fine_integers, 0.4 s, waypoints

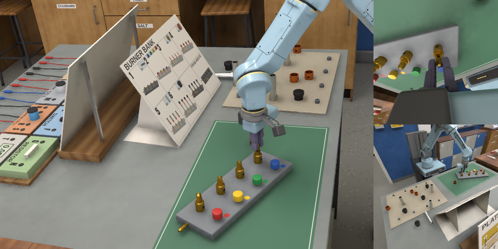R 506 200 84, 0 0 -100, -43 -90 0, 12. Base. Camera 261 1320 860, 31 -80 -52, -95 -30 -11
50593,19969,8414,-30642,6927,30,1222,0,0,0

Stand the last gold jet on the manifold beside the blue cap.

50607,19969,8116,-30641,6924,26,626,0,33,0
